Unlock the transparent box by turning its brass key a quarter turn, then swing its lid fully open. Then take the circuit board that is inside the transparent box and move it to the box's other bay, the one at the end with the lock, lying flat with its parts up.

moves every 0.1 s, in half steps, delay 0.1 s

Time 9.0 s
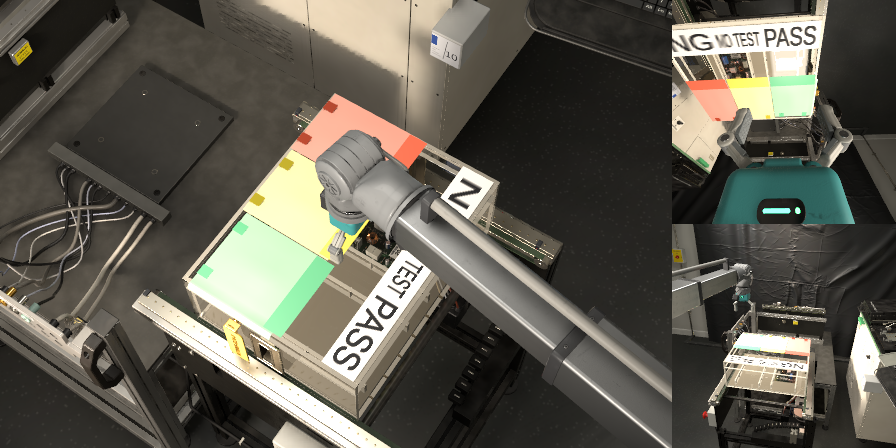C562 R500825415500600500445500417070e519776398

hold
R494500501503494496500
R485498503508482489500
R471498503514470480500
R457494504517458473500
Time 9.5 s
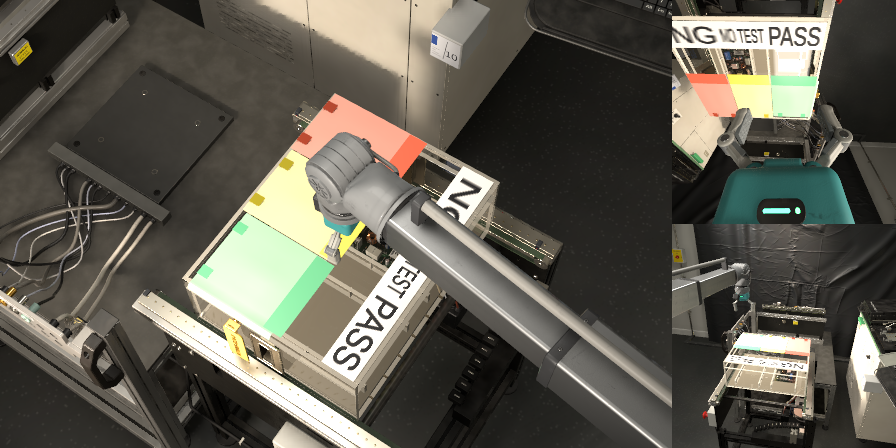C562 R498825415505600504453506412070e516776397

R449488503518452467500
R447482502519450463500
R443478500517450461500
R440472497516452460500
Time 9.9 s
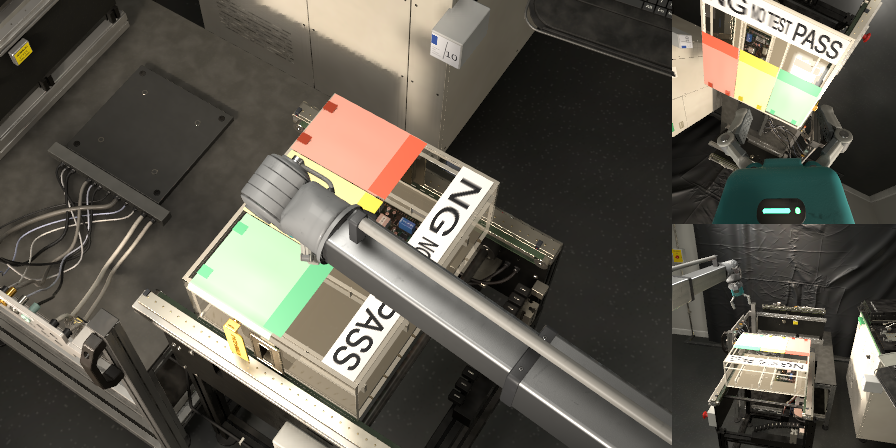C562 R487822416525594523490526404070e497776391

R434468494516454458500
R432462492516456456500
R429456487517456454500
R424452480515458454500
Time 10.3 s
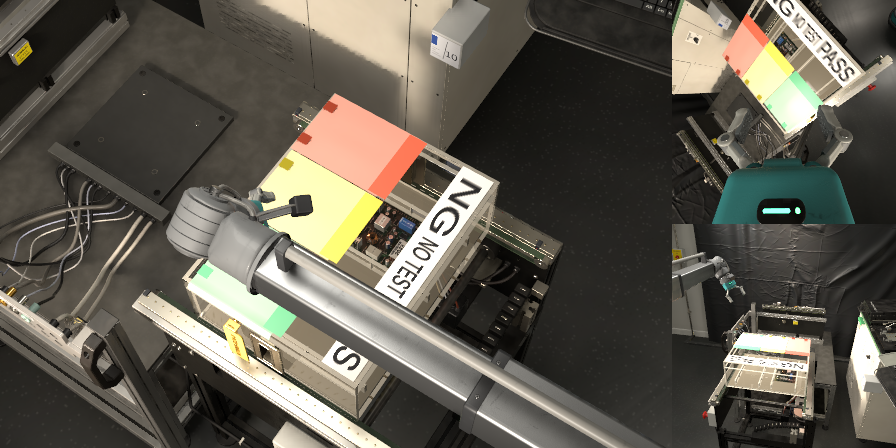C562 R472815415541580544533533411070e476776381

R420448473513462450500
R416442468513464450500
R414440462515466450500
R415438456515470450500
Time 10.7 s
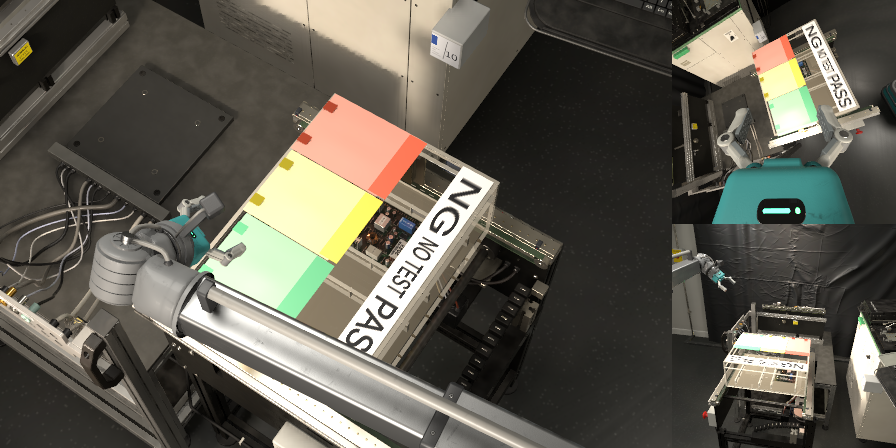C562 R452802407551553567570519431070e450776364

R423442455513476454500
R438452462511484463500
R456464472509490475500
R471476480505492483500
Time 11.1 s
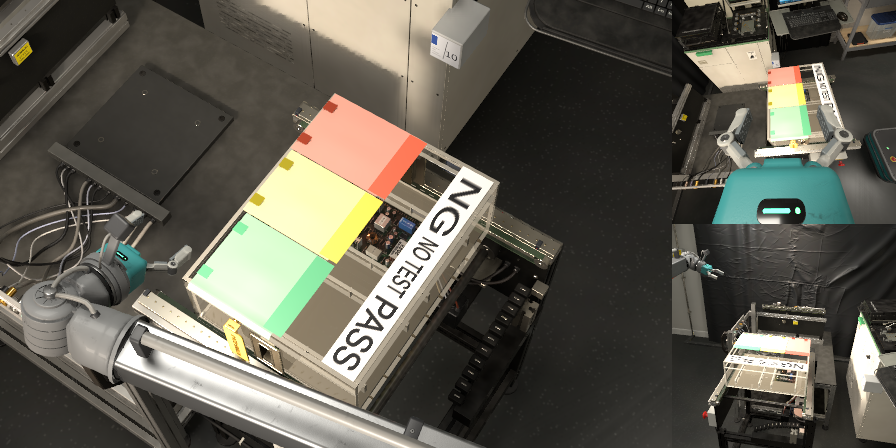C562 R439793400554534577581504442070e438776354

R484486489504496491500
hold
hold
R502498500500500500500
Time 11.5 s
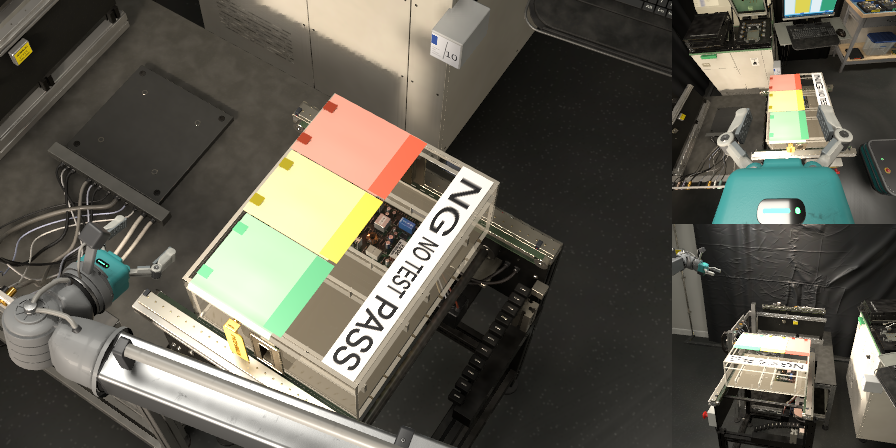C562 R436791398554529579583500444070e433776350

hold
R500500500
R500504500
R500512500e500512500
R500520498e500522500
R500528500e500528498
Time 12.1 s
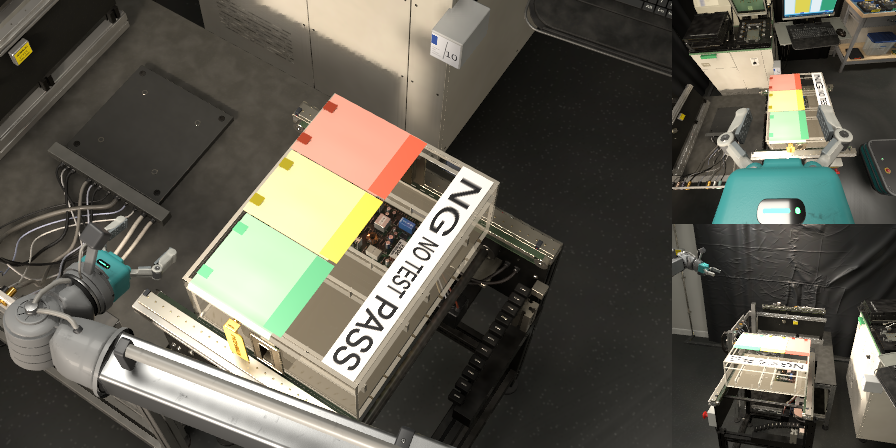C562 R436792398554529579583500444070e433777350

R500536500e500536500
R502542500e502542500
R500550500e502544500
R500556500e502544502
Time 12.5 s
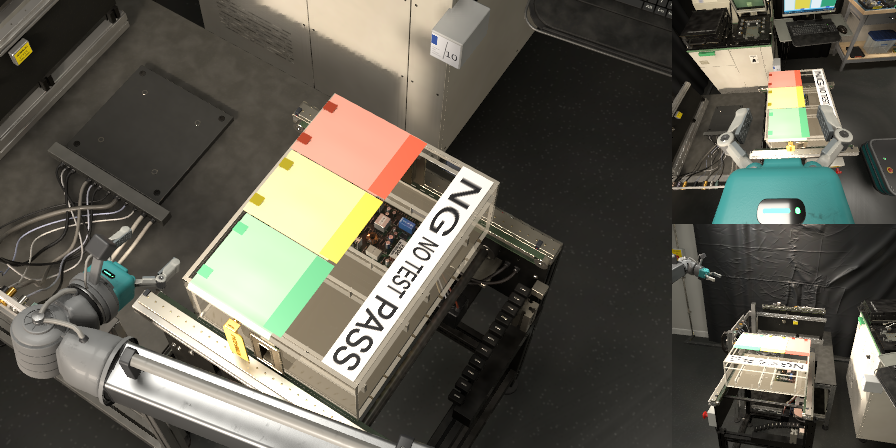C562 R436799398554529579583500444070e434785350

R500554500e502544500
R502550498e502544500
R500550498e502544500
R500550500e500544500
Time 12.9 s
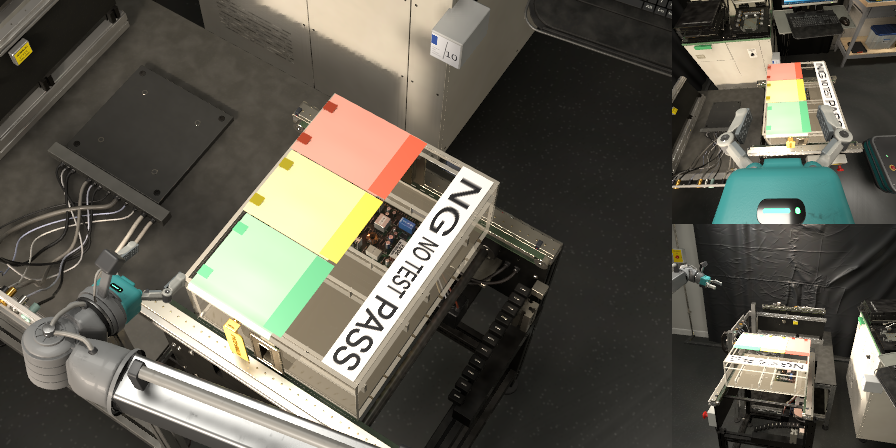C562 R436810398553531579583500444070e434795351

R500548500e500544500
R500552500e502544500
R500552500e500544500
R500552500e502544500
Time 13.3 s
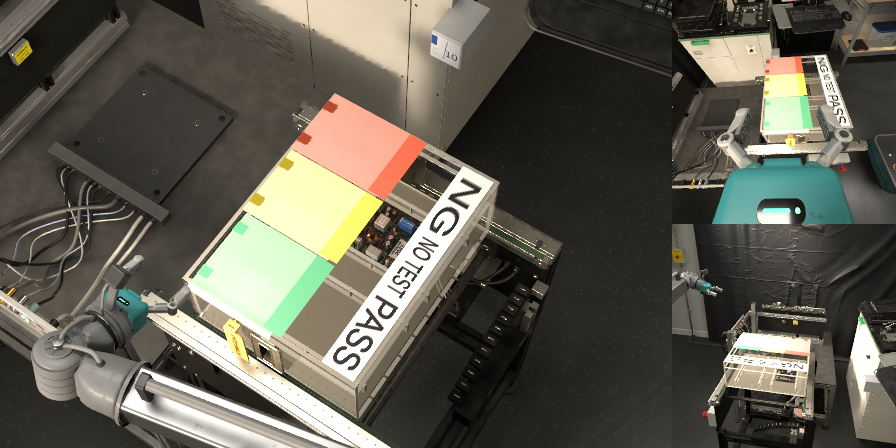C562 R436820398553531579583500444070e434805351

R502548500e500544500
R502548498e500544500
R500548498e500544500
R500550500e500544500
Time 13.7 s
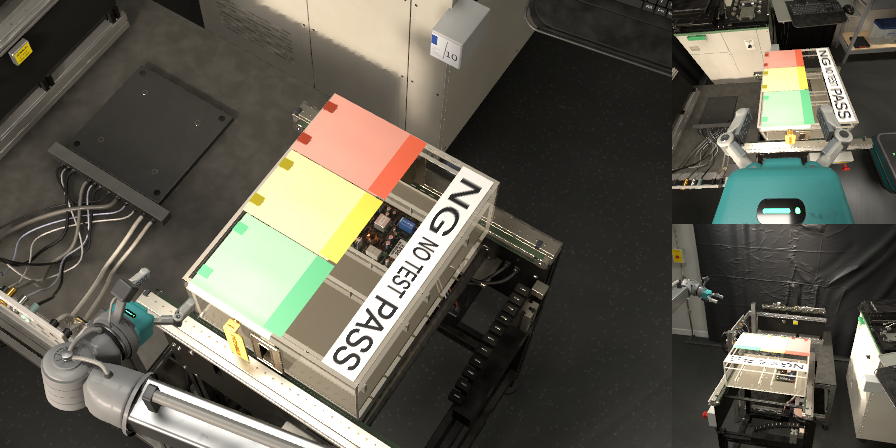C562 R436830398553531579583500444070e434815351

R500550500e500544500
R500548500e500544500
R500550500e500544500
R500550500e500544500
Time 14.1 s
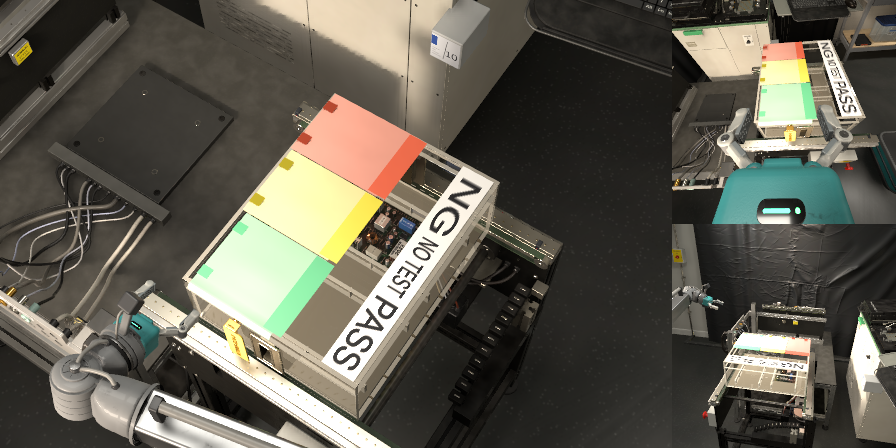C562 R436840398553531579583500444070e434825350

R500552500e500544500
R500552500e500544500
R500550500e500544500
R502550500e502544500
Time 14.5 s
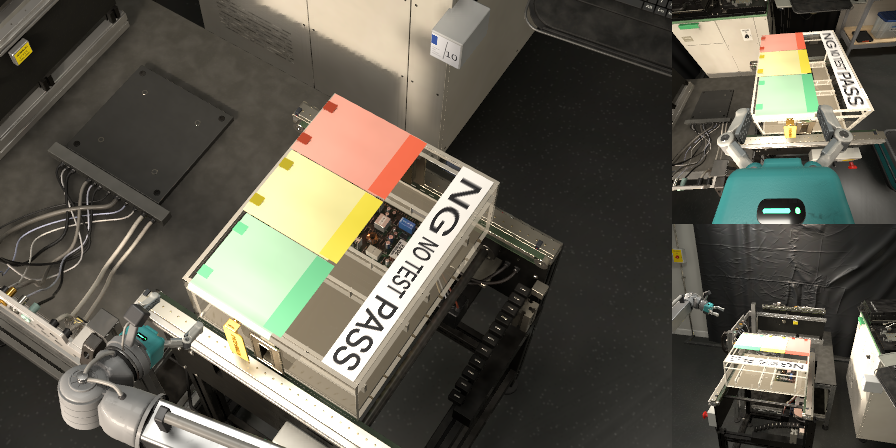C562 R436850398553531579583500444070e434835351

R502548500e500544500
R500548500e500544500
R500548500e500544500
R500544498e500544498
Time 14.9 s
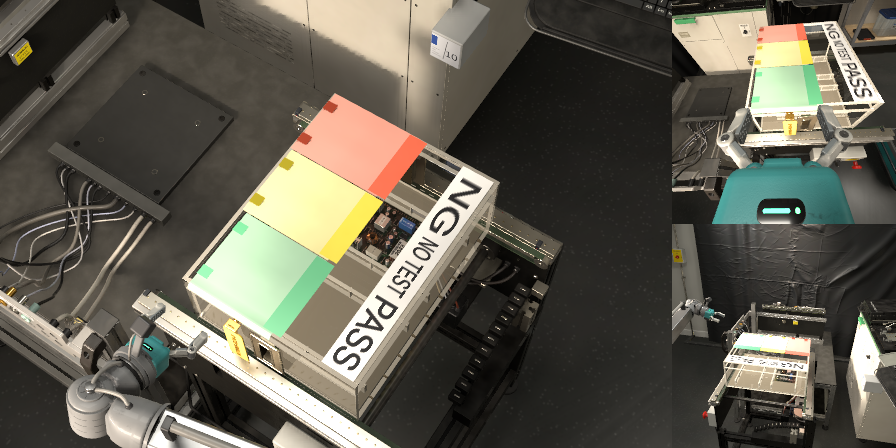C562 R436860398553531579583500444070e434845351

R500536498e498542498
R500526500e498532498
R500516500e500518500
R502506500e500508500
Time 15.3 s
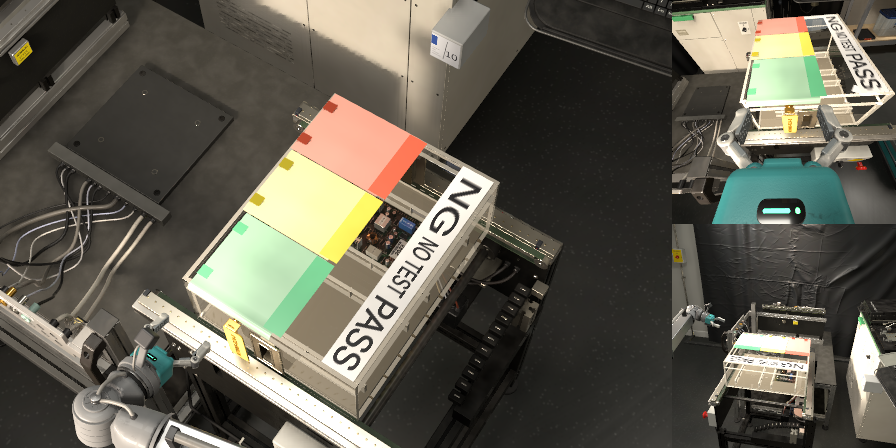C562 R436868398554529579583500444070e433854350

hold
hold
R500500500
R500508500e500510500
R500522500e500524500
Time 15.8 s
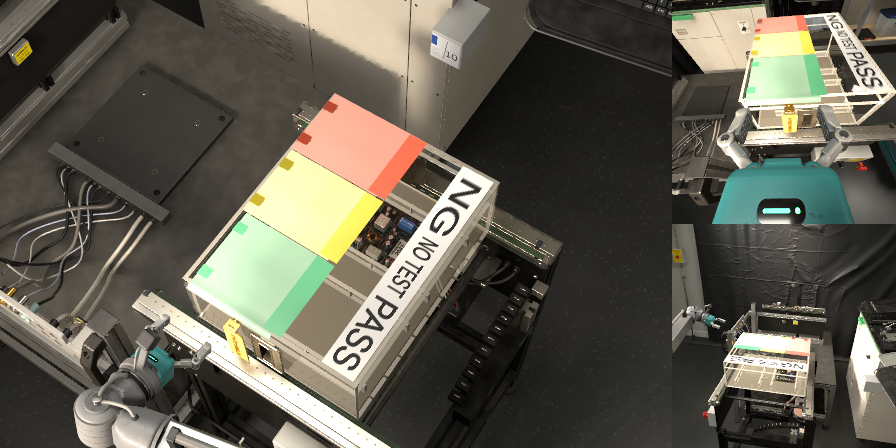C562 R436869398554529579583500444070e434855350

R500538500e500536500
R500550500e500544500
R500558500e502546502
R500556500e502544500
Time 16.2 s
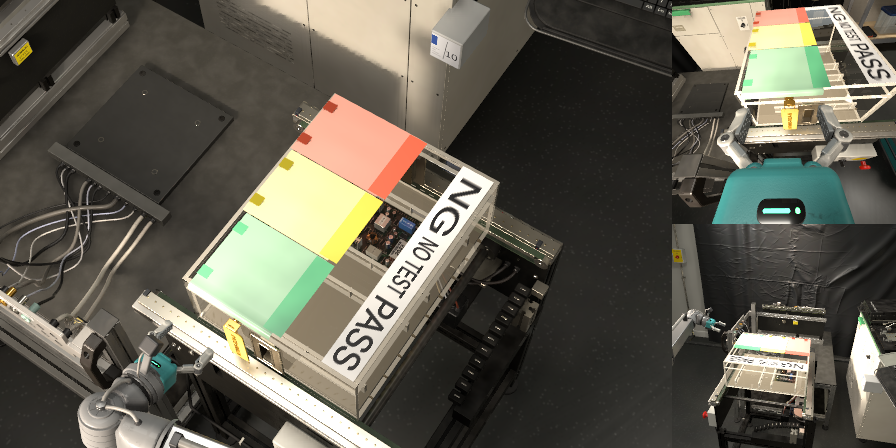C562 R436876398554530579583500444070e434862350

R500552500e500544500
R500550498e500544500
R500550498e500544500
R500548500e500544500
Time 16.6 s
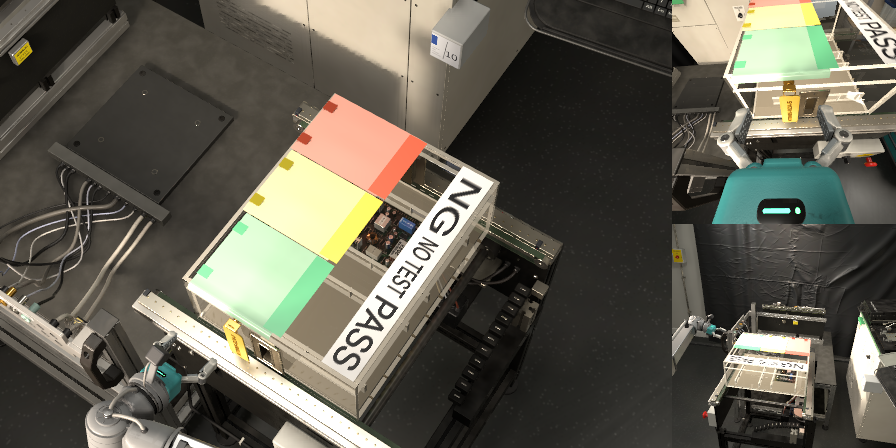C562 R436887398553531579583500444070e434872351

R500548500e500544500
R500542500e500544500
R500528500e500534498
hold
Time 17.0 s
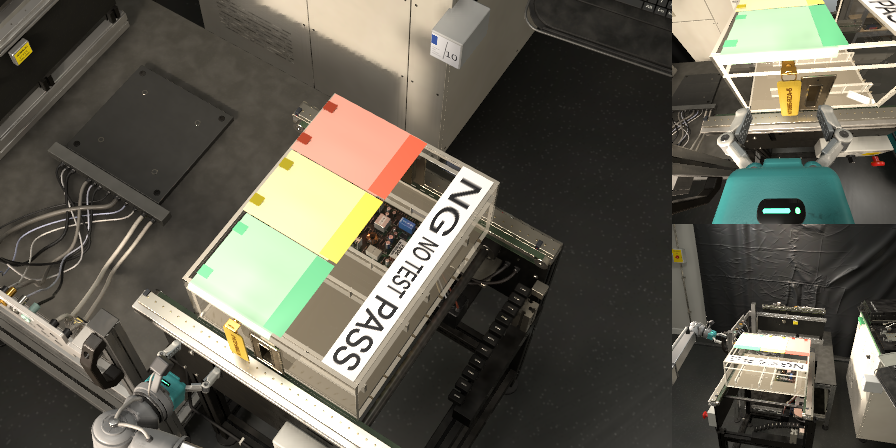C562 R436896398553530579583500444070e434882350

hold
hold
hold
R504500501500500500466
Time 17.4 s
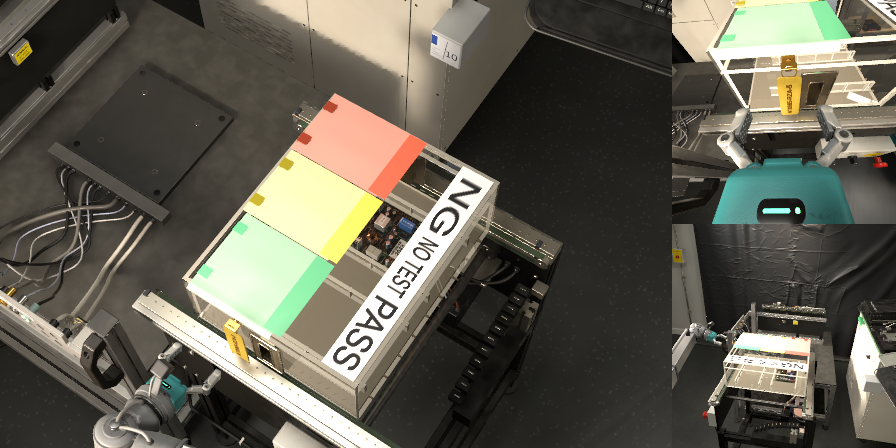C562 R436898398554529579583500444070e433883350

R512500510
R522500522
R533500532
R536500537
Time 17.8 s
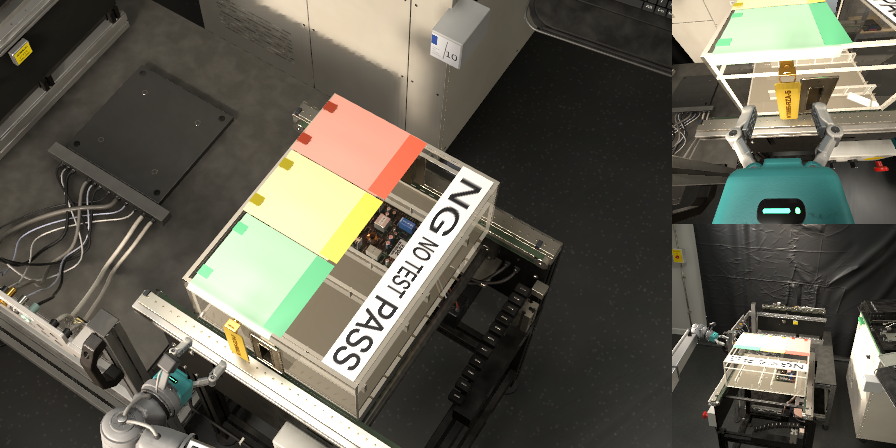C562 R439898401554529579583500444056e436883352

R535500541
R531500540500498498500
R524500533
R516498523500500500500
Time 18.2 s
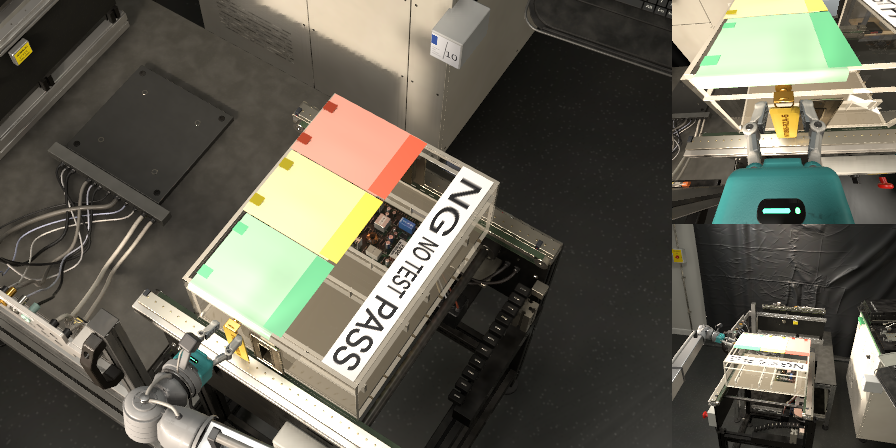C562 R446898409553529579583500444036e443884360

R508498512
R505498505
hold
R500498500500500500464
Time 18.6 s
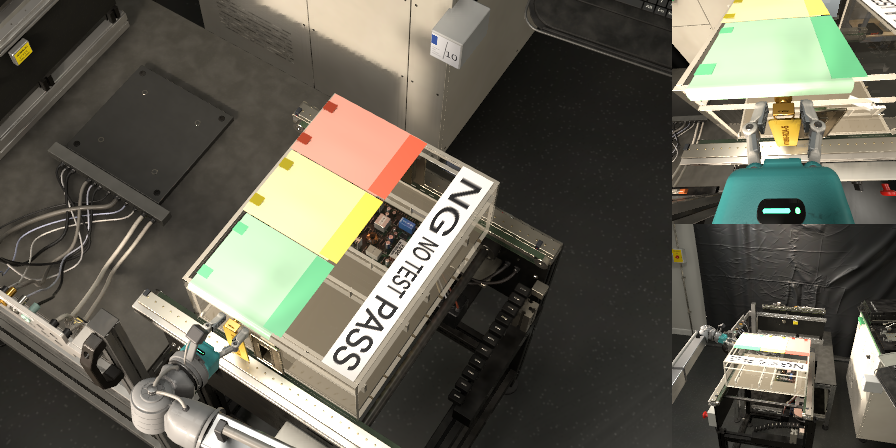C562 R448898412553529579583500444036e445884363

hold
R500500500
hold
hold
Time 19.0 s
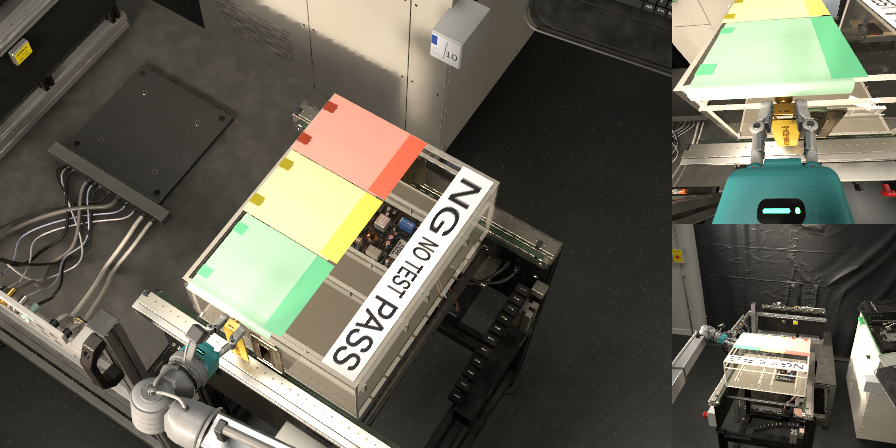C562 R448898412553529580583500444024e445884363

hold
R502500500501502504500
R502500500511506518500
R502500500524514537500
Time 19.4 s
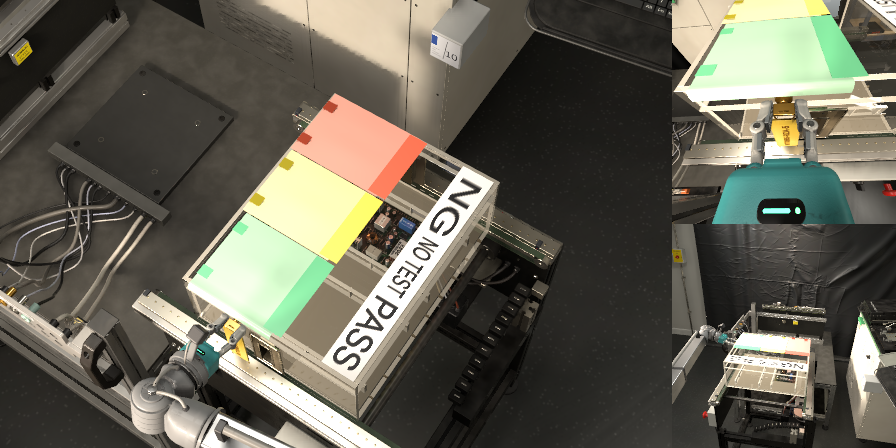C562 R448898412553529580583503444024e445884363

R502500500538522558500
R500500500548528572500
R502500500551532579500
R502500500551532579500
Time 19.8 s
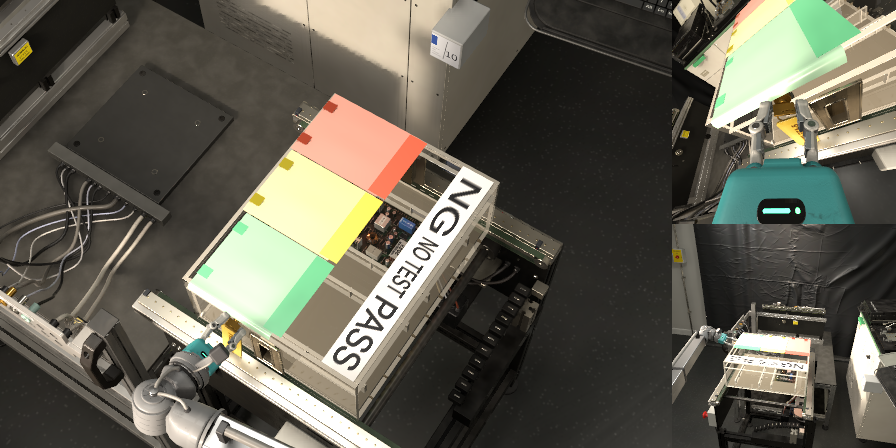C562 R448898412552528580555560443026e446884362

R502500500550532580500
R502500500550530580500
R502500502544528571500
R502500502536522560500
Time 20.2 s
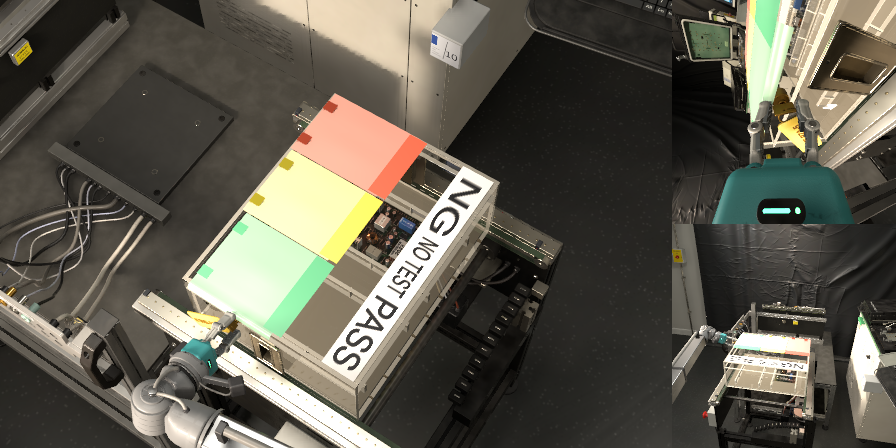C562 R448898412553528580506593463027e446884362

R502500502523514541500
R502500502509506518500
hold
R502500502500502502500
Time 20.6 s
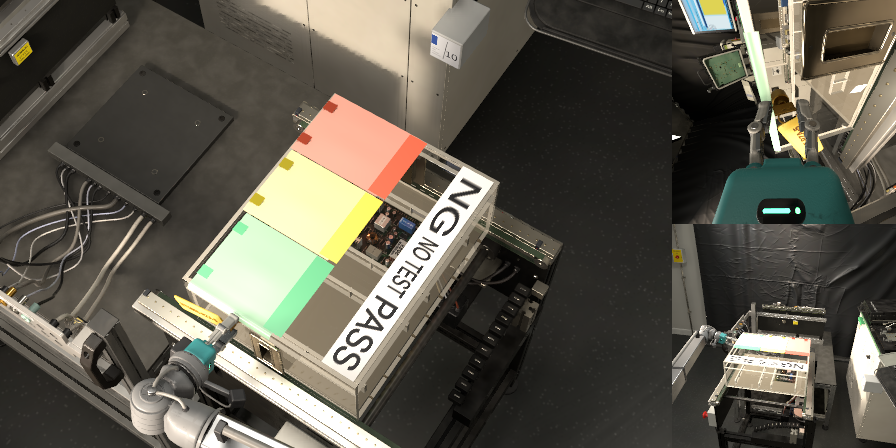C562 R448898412553529580482596477027e445883363

hold
hold
hold
R502494502
R502482502e502482502
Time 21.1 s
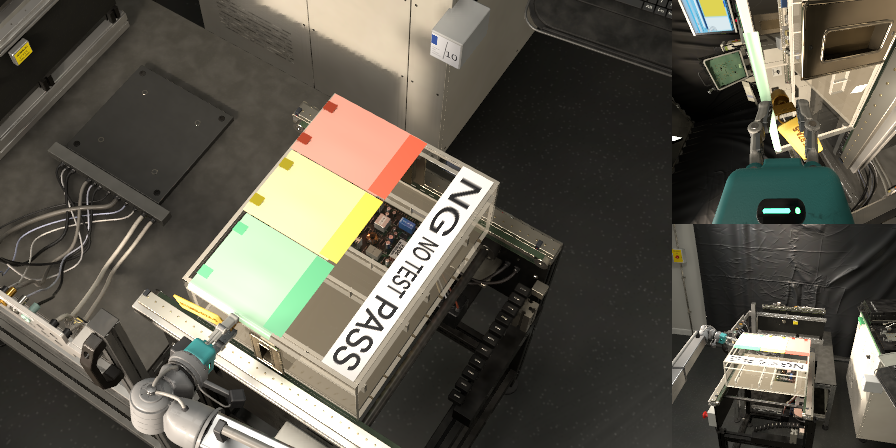C562 R448898412553529579481596478027e445883363

R502462502e502466502
R502448502e500456502
R502442502e500454500
R502442500e500456500
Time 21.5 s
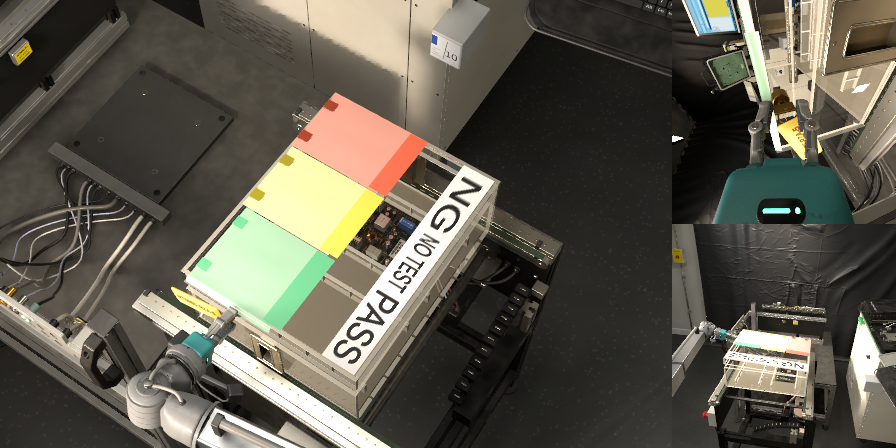C562 R448890412554529579481596478026e445877363

R500450500e500456500
R498468498e500468500
R499486496e498488498
Re499502496
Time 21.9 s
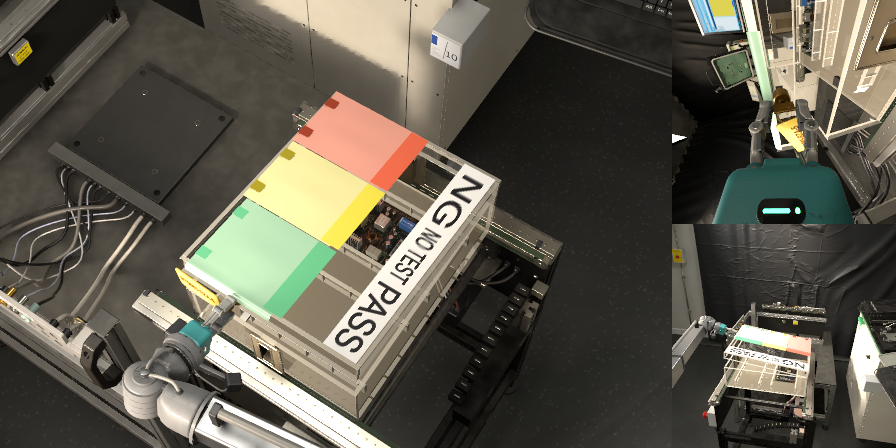C562 R448882413554529579481596478025e445868364

hold
hold
hold
R502502500500500500514
R505502505500500500523
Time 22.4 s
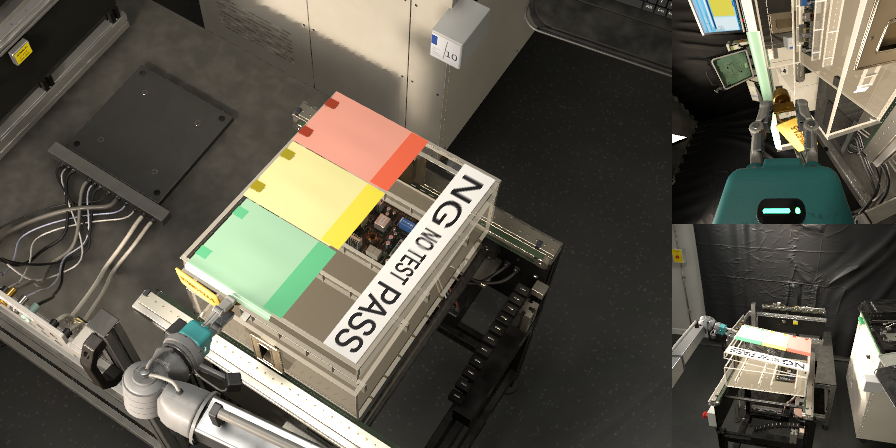C562 R448882413554529579481596478025e446867363

R510502510498498502500
R513502517496498501528
R515506519492500501500
R514510521489500502521
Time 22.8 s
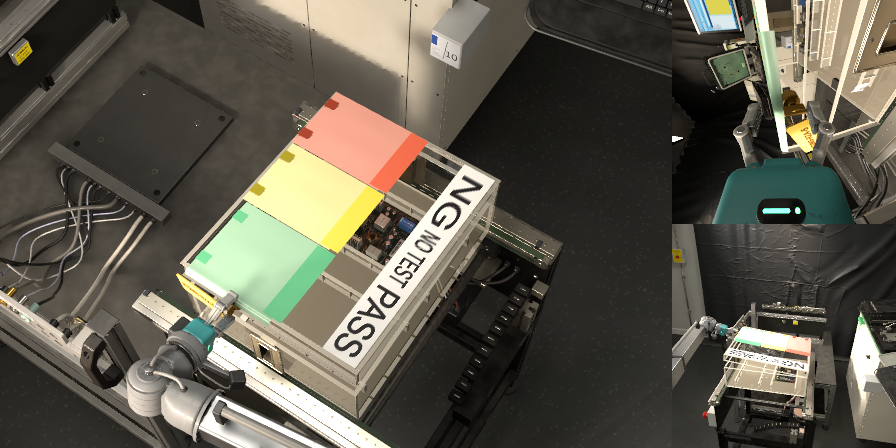C562 R449884414553531579481595475054e447868365

R516514521489498502500
R516516521489498504500
R516518521489500506500
R516518521489500506500
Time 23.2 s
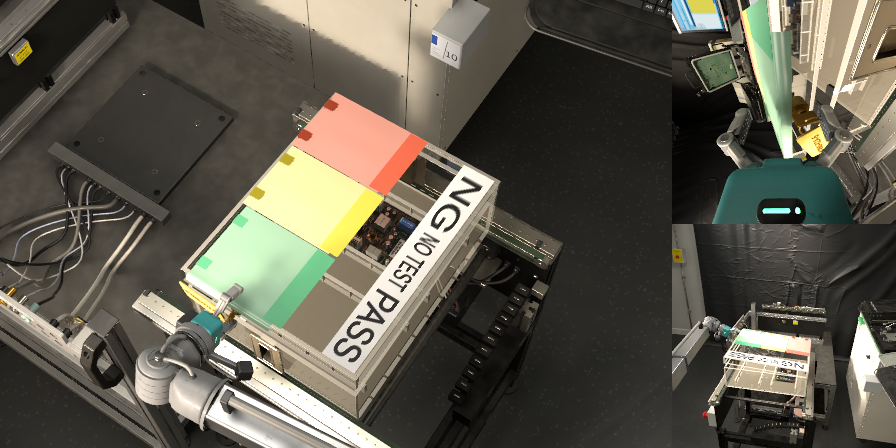C562 R451887418551539576478592467070e449868369

R518510524493500505500
R520500526500500502500
R518484524507500495500
R517472517514502490500
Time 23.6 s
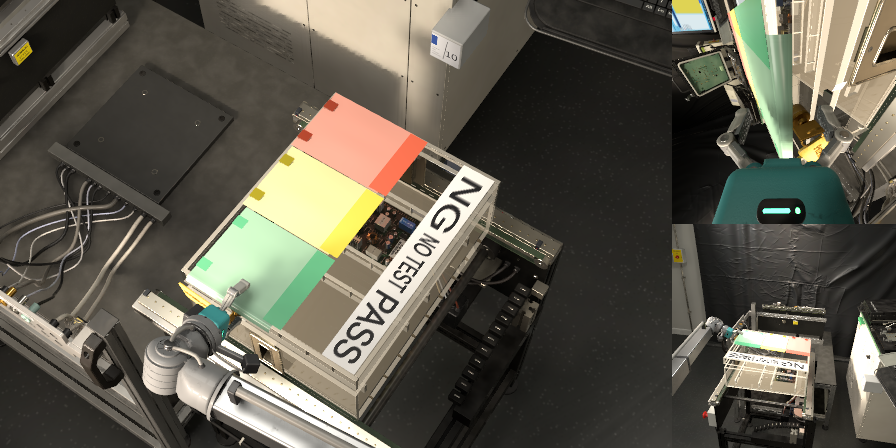C562 R453889421550544575476590464070e452868372

R519462510519502487500
R525458498521500486500
R551464477516500489500
R579476456509500494500
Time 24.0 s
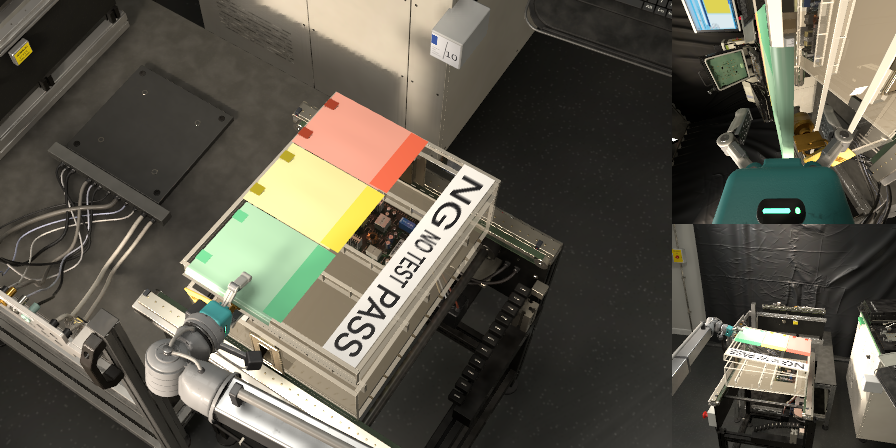C562 R456883421553529580484596476070e453868371

R598486441
R601490437501498496500
R597494439500492498500
R593496440498488498500
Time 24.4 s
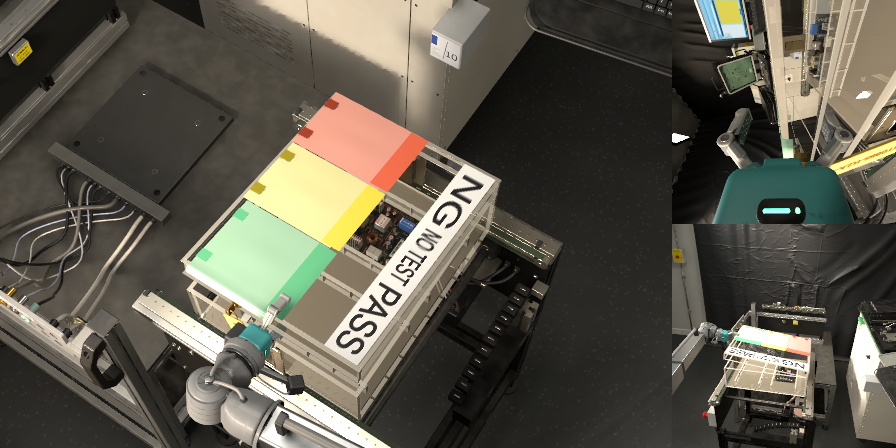C562 R474881410552526581485597479070e469868361

R583496446498480498500
R574496453498472498500
R563498457498466498500
R556498464498462498500
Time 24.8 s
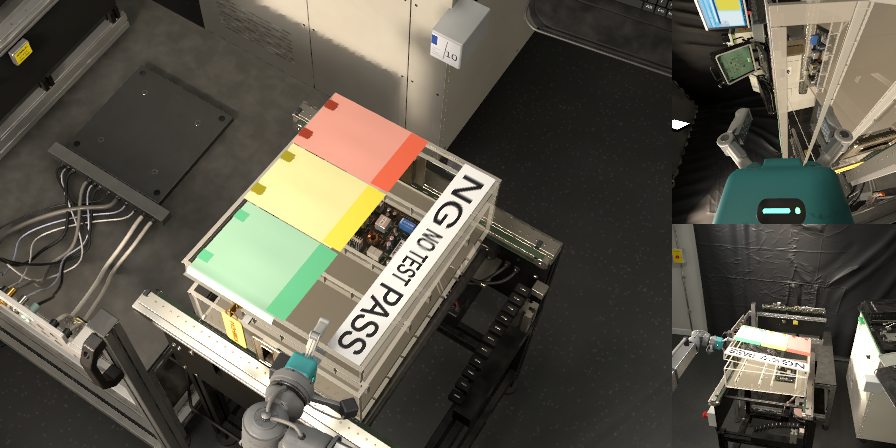C562 R489881400538525589489597477070e491868347

R547500468498460500500
R542500473498460502500
R535500478499460504500
R530500481499462504500
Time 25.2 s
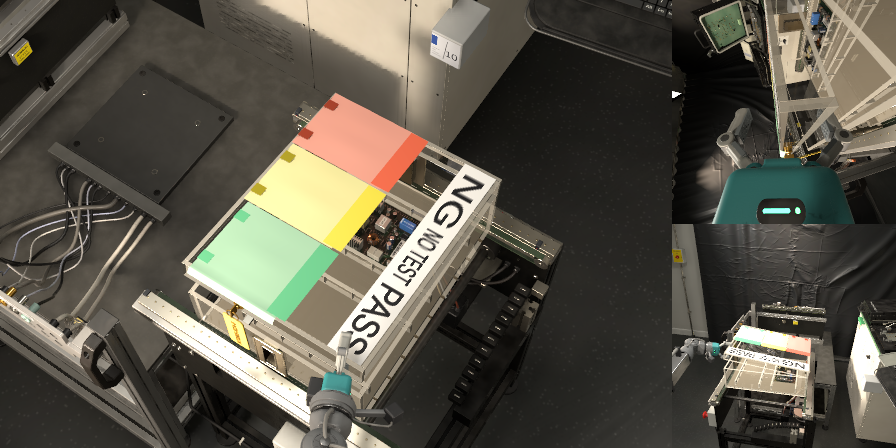C562 R496880395512525596494597475070e512868337

R523500486499460504500
R518502491498460502500
R515502497498460502500
R512502502497460504500
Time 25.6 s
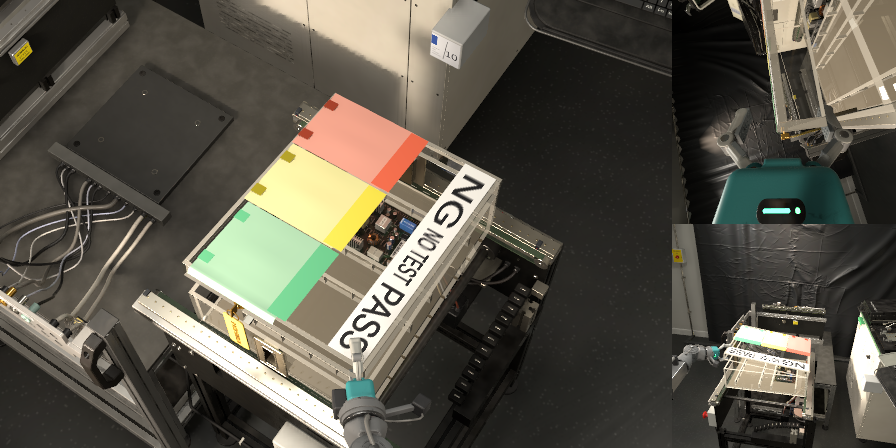C562 R499880393484525595497596474070e528868334

R513502508497460504500
R514502513497460504500
R513502517497458504500
R514500523497460504500
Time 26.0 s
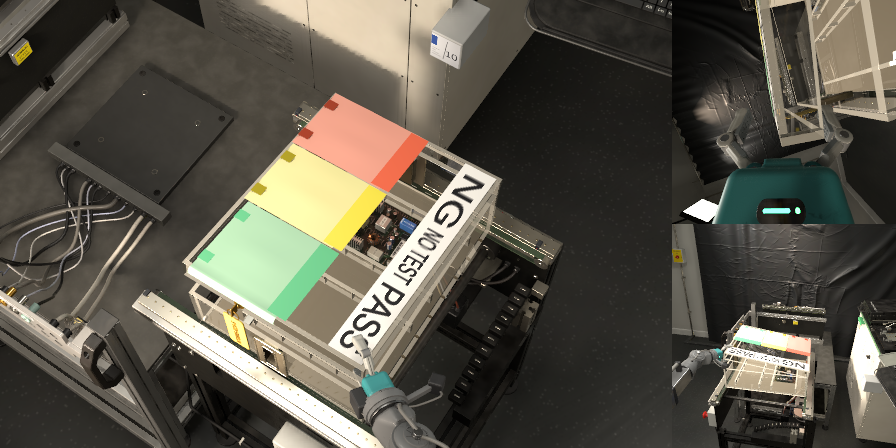C562 R500881394457526587501596472070e541868337

R516498525497466506500
R516498525497472506500
R516494525499476506500
R514490523501480508500
